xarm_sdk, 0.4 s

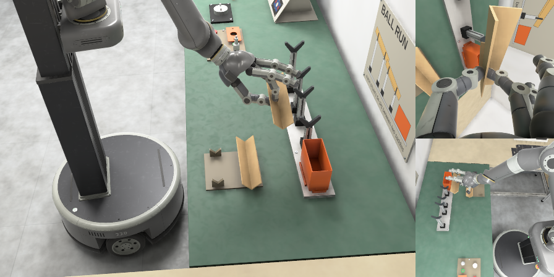R 563 -499 212, 67 -42 -61, 61 -15 78, 0, tips 0 -12 175, 30 95 176, 0 8 177, -30 95 176. Camera 234 -1493 1068, 10 71 -70, 98 -18 -5
arm.set_servo_cartesian([563.2, -498.9, 212.1, 128.3, 8.8, 65.2])
arm.set_gripper_position(0)
arm.move_thumb(0.0, -11.5, 175.1)
arm.move_index(30.3, 94.9, 176.0)
arm.move_middle(0.0, 7.9, 177.4)
arm.move_ring(-30.3, 95.4, 175.9)

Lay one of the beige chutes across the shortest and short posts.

arm.set_servo_cartesian([653.1, -475.5, 192.7, 129.3, 5.8, 65.3])
arm.move_thumb(0.0, 8.1, 164.6)
arm.move_index(30.3, 94.6, 176.1)
arm.move_middle(0.0, -24.9, 158.7)
arm.move_ring(-30.3, 94.8, 176.0)
